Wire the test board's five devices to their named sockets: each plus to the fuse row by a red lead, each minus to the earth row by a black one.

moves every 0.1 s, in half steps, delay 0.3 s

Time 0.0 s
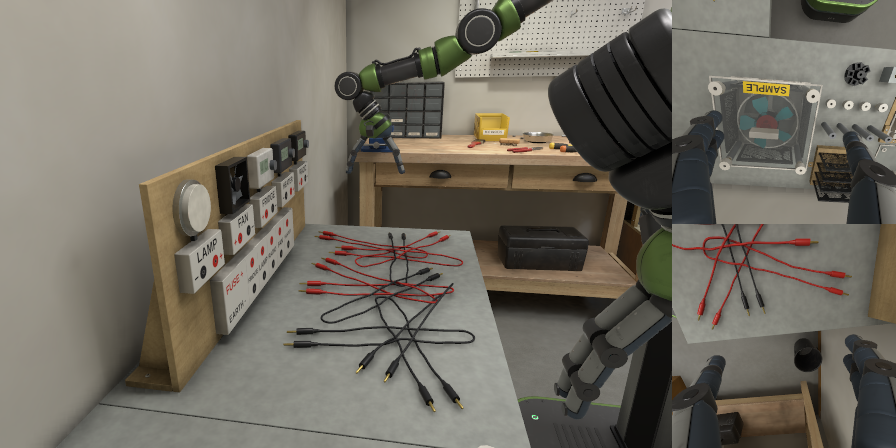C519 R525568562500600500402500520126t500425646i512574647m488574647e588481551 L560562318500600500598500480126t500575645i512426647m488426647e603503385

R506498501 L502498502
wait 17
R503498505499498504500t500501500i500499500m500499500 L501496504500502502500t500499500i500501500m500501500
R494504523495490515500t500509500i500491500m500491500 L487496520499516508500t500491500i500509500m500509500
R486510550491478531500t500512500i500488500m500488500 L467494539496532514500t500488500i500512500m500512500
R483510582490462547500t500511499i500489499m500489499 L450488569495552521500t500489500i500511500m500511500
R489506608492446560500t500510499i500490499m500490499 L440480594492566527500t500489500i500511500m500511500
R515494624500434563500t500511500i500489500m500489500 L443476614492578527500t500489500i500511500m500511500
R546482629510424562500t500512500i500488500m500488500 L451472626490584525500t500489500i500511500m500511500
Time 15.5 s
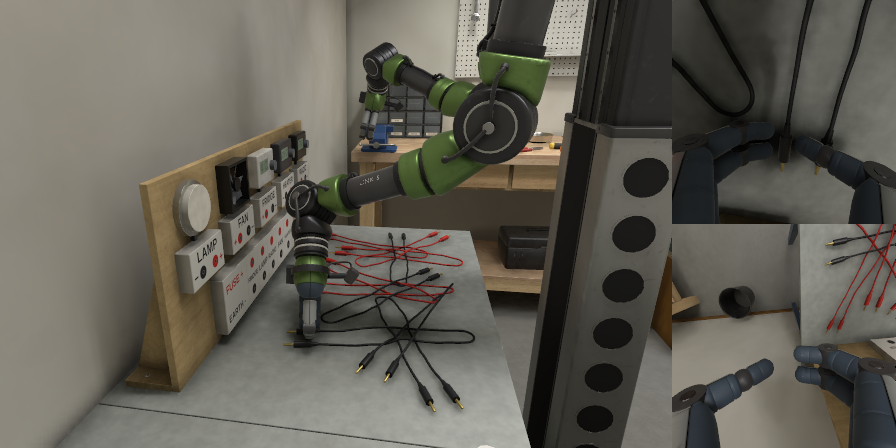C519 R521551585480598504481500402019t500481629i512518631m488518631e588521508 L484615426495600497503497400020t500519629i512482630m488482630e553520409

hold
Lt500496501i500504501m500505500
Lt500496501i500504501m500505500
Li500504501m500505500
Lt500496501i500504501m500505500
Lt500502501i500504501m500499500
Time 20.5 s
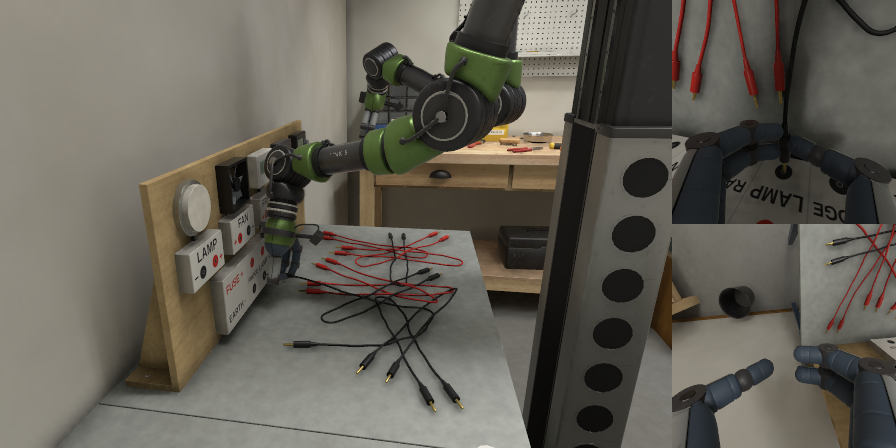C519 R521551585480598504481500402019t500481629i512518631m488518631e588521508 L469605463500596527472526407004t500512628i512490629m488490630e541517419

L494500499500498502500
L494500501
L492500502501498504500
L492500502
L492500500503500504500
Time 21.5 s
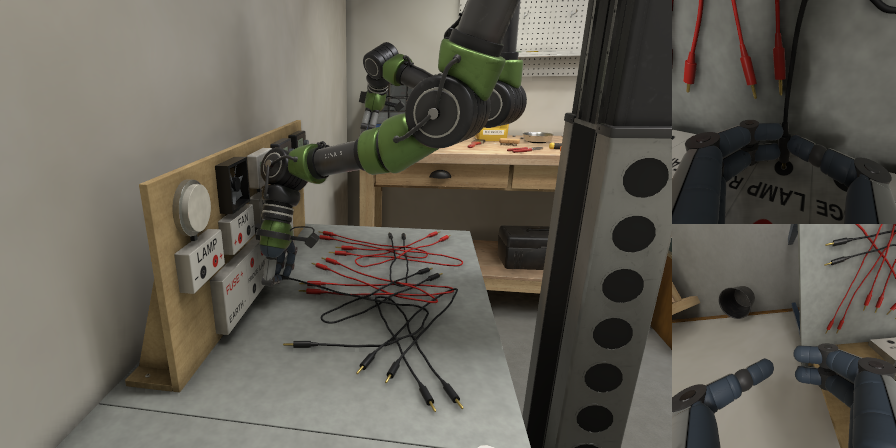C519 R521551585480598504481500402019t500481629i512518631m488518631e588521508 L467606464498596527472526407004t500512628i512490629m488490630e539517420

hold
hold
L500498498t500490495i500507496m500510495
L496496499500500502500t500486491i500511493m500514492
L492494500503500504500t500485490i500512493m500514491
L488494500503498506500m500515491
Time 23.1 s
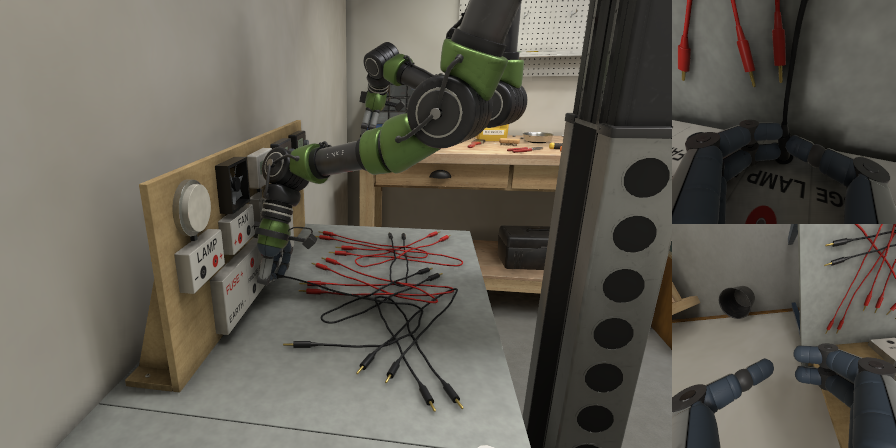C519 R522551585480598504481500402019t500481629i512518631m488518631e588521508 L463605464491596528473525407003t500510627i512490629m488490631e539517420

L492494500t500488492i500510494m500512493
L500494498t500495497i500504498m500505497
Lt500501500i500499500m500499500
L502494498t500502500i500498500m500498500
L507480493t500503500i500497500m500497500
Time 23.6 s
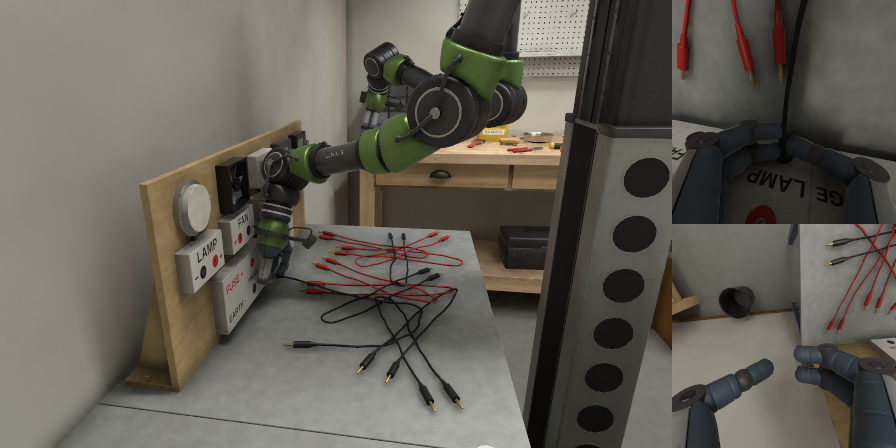C519 R522551585480598504481500402019t500481629i512518631m488518631e588521508 L463605464491595528473525407003t500510627i512490630m488490631e540517419

L515462483t500504500i500497500m500496500
L528442464496496499500t500505501i500495500m500494500
L536432442489492498500t500504502
L544446410483486497500t500503502
L551468382479480496500t500502501
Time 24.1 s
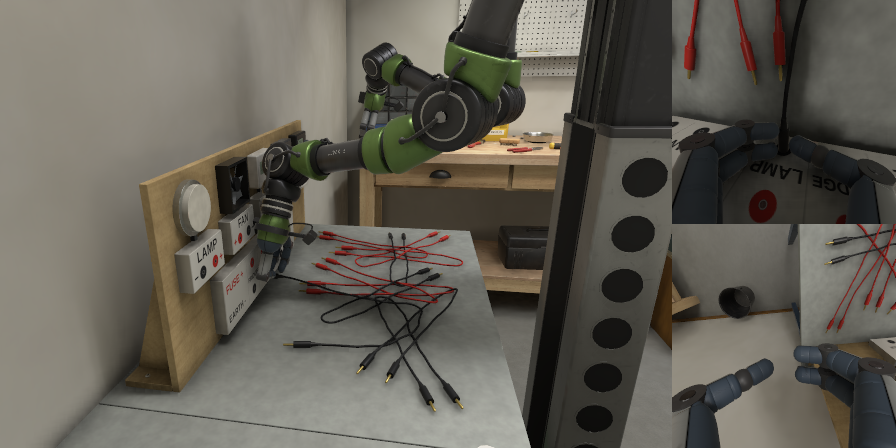C519 R521551585480598504481500402019t500481629i512518631m488518631e588521508 L465600462490596528473525407013t500515627i512485630m488485631e544518416

L555490363477478494500t500502501
L558502354475476495500
L556510357474476493500
L553516363474478493500
L547520383478480494500
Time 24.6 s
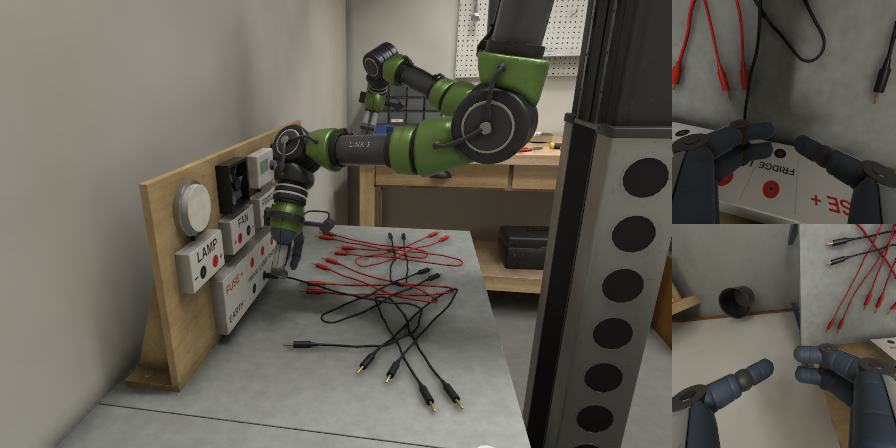C519 R521551585480598504481500402019t500481629i512518631m488518631e588521508 L474594440490599514486512402019t500519629i512483630m488482631e556521407

L539520405483484495500
L525514438487490496500
hold
hold
hold
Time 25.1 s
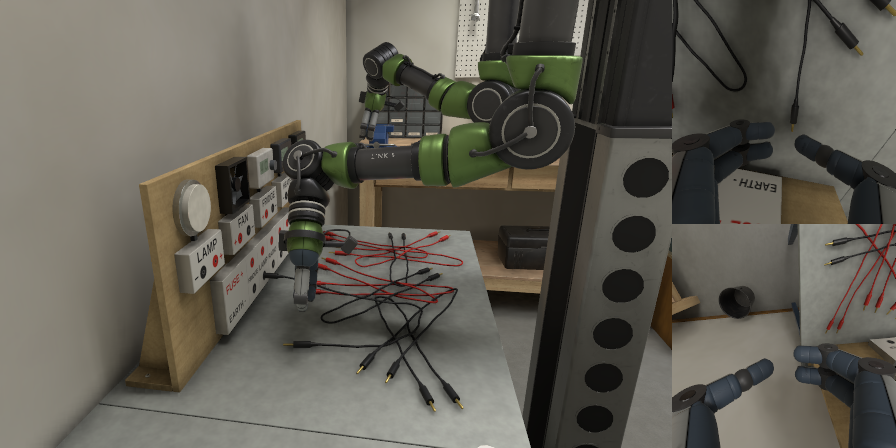C519 R521551585480598504481500402019t500481629i512518631m488518631e588521508 L483597417494600499499499400020t500519630i512483630m488482631e564521403

hold
L504516497
L504534497
L503554495
L503564495500502500500
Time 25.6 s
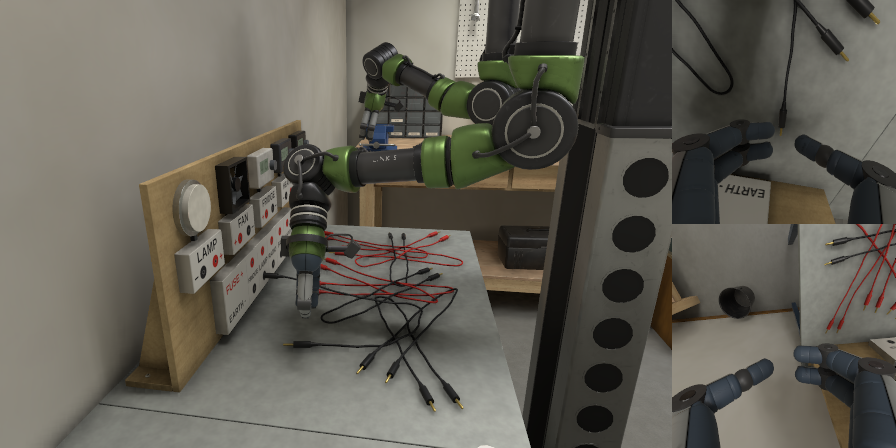C519 R521551585480598504481500402019t500481629i512518631m488518631e588521508 L483598415494600497500497400020t500519630i512483630m488482631e564521403

L504566497
L504560497
L504546499
L502534500
L502524500
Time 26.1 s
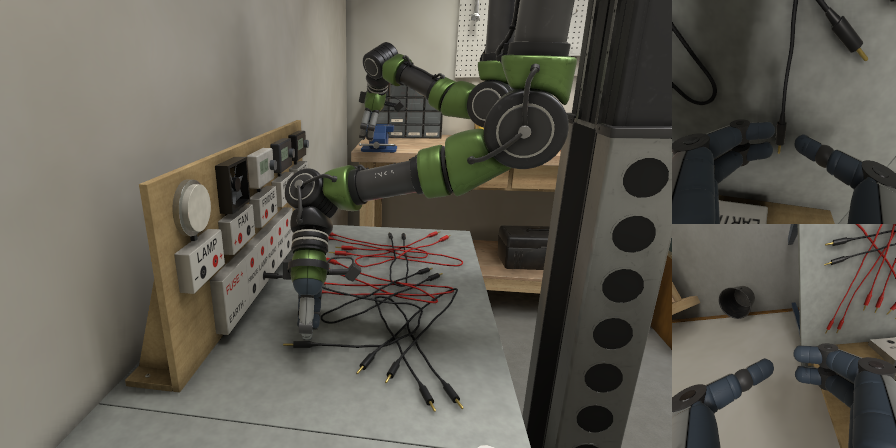C519 R521551585480598504481500402019t500481629i512518631m488518631e588521508 L484610415495600497499497400020t500519630i512483630m488482631e561521404

L502518498
L502512498
Li500499501
hold
hold
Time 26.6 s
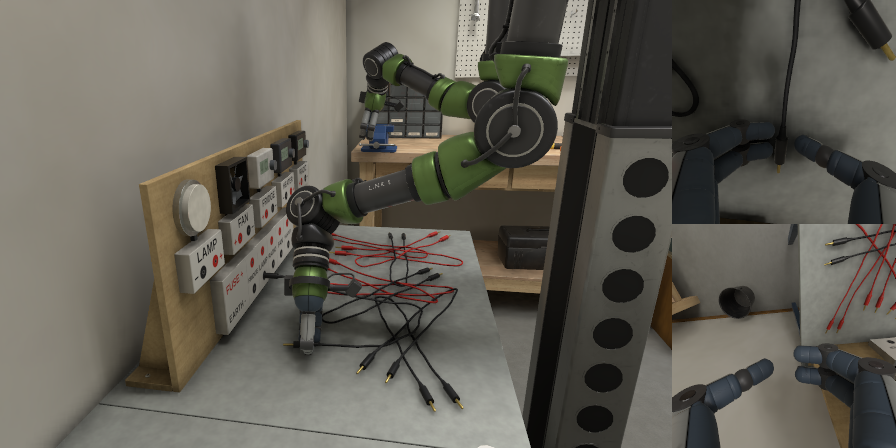C519 R521551585480598504481500402019t500481629i512518631m488518631e588521508 L484615415494600497499497400019t500519629i512483630m488482631e559521405

Lt500497501i500503501m500504500
Lt500496501i500504501m500505500
Lm500505500
Lt500496501i500504501m500505500
Lt500496501i500504501m500505500
Li500504501m500505500
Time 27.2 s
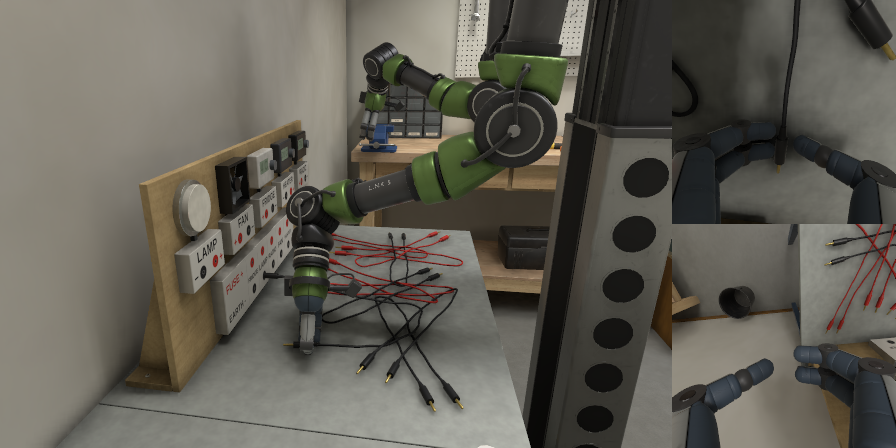C519 R521551585480598504481500402019t500481629i512518631m488518631e588521508 L484615415494600497499497400014t500516628i512485630m488486631e559521405

Lt500502501i500504501m500500499
Li500504501
Lt500497499i500501499m500504498
Lt500492496i500503498m500508496
Lt500489494i500505497m500510496
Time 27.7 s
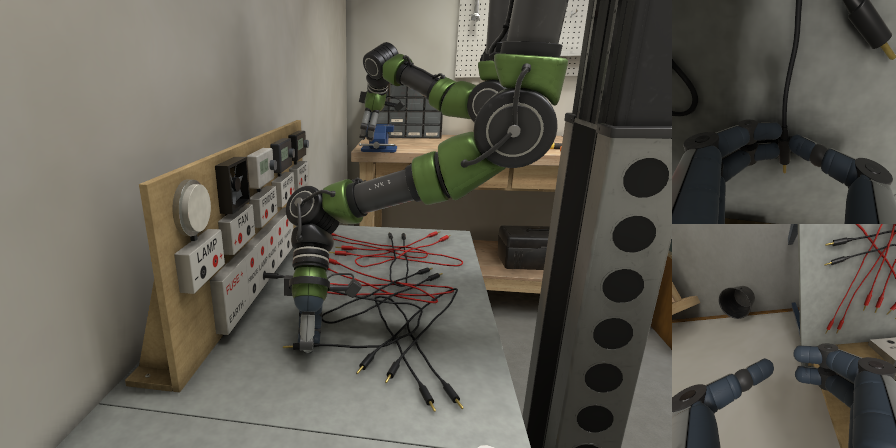C519 R521551585480598504481500402019t500481629i512518631m488518631e588521508 L484615415494600497499497400007t500514629i512490630m488489631e559521405

Li500506497
hold
Lm500508496
hold
hold
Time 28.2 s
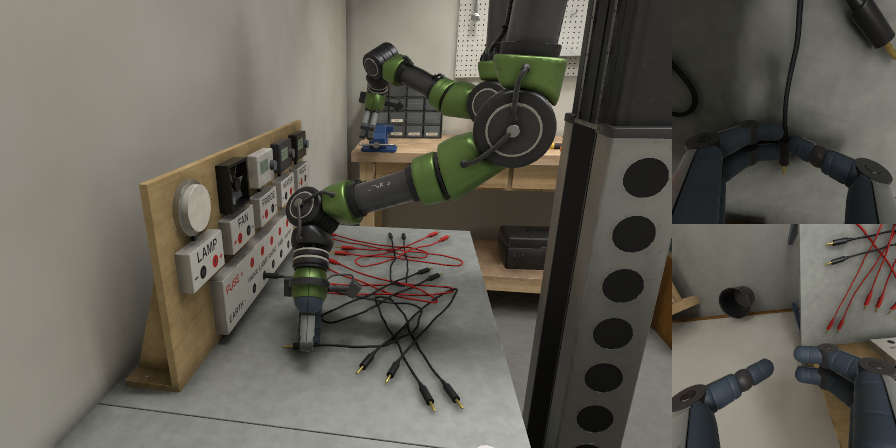C519 R521551585480598504481500402019t500481629i512518631m488518631e588521508 L484615415494600497499497400004t500512627i512491629m488490630e559521405

L502488498
L501470496
L494444489506504499500
L486420482510510500500
L476400470518516499500
L465386458522520500500
L458378449524524499500
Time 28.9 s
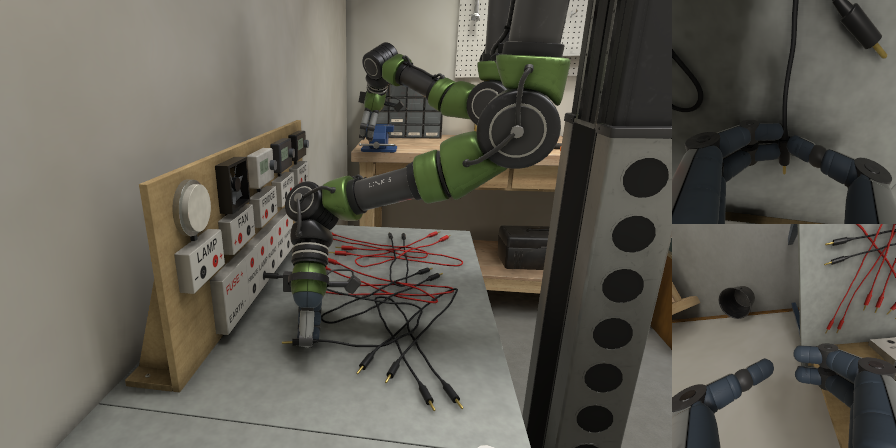C519 R521551585480598504481500402019t500481629i512518631m488518631e588521508 L483610414495600498498498400004t500511627i512491629m488490630e562521404

L455374446526524499500
L451374444526526497500
L449380447526524497500
L443408460520520496500
L438442475
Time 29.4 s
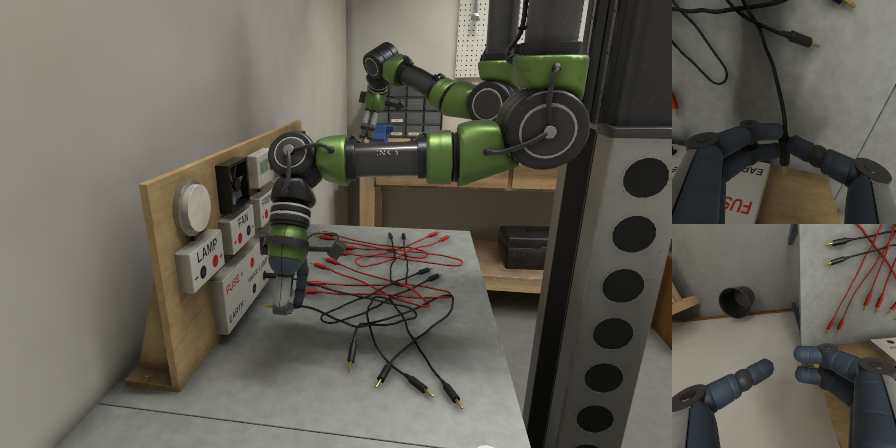C519 R521551585480598504481500402019t500481629i512518631m488518631e588521508 L476587406497599516483515402004t500511627i512490630m488490630e565521403

L444482493506506499500
L458510504
L477516507
hold
L498504502
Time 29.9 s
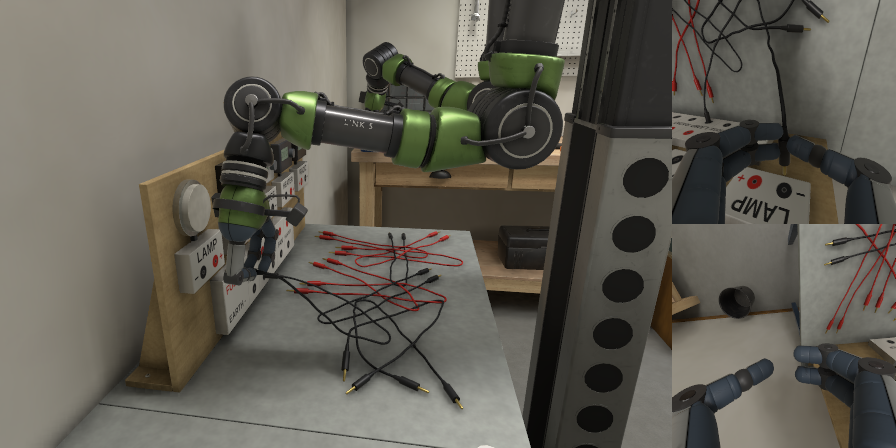C519 R521551585480598504481500402019t500481629i512518631m488518631e588521508 L464573400501596526474526407004t500511627i512490630m488490630e554521403

hold
hold
hold
L500498498
L498494498
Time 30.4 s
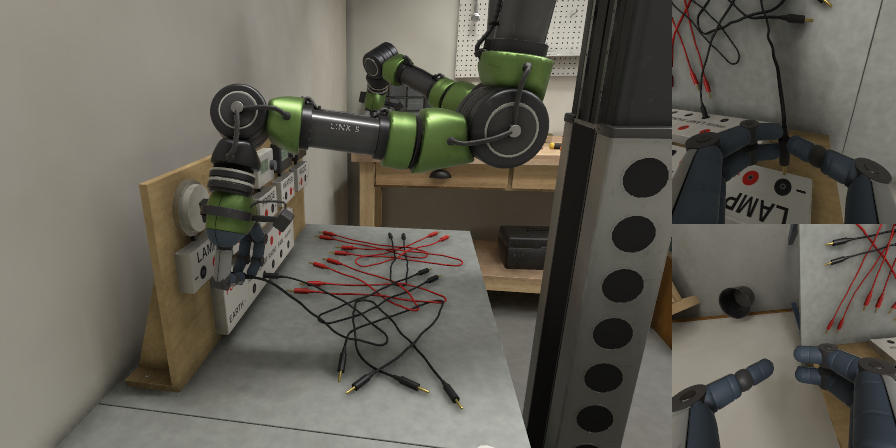C519 R521551585480598504481500402019t500481629i512518631m488518631e588521508 L462575401501596527474526407004t500511627i512490630m488490630e552520403

L496490499500502500500
L494488501
L492488502
L492492502
L490496502
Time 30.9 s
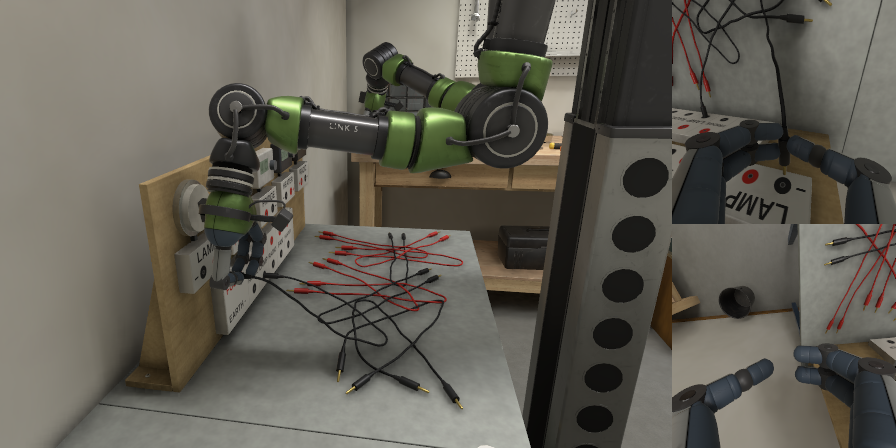C519 R521551585480598504481500402019t500481629i512518631m488518631e588521508 L461574401501596527473526407004t500511627i512490630m488490630e552520403

L490500502
L490504502
L490504502
L493504503
L493502503
